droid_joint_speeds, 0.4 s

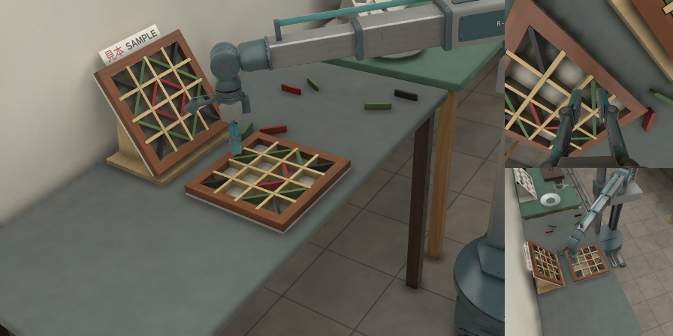R joints 49 87 177 178 0 -87 -3, 588 -611 74, 0 0 -100, -71 -70 0, 24. Torso joints 646. Camera 1592 309 910, -63 -54 -56, -61 79 -9

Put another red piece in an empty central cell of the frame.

[0.30, -0.02, -0.064, -0.064, 0.00, 0.02, -0.26, 0.75, 0.000]
